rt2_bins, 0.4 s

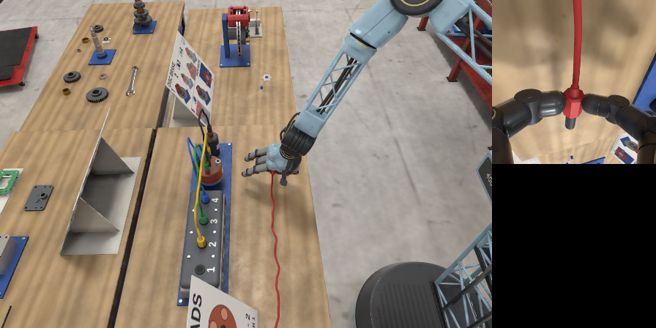R 704 -304 913, 26 -29 -92, 96 0 27, 15, tips 0 -21 158, 30 98 175, 0 18 160, -30 96 176. Camera 721 516 1928, 6 -64 -77, -100 -6 -3

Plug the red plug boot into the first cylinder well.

0 128 128 137 125 131 128 254 128 135 123 128 130 127 128 115 120 128 130 127
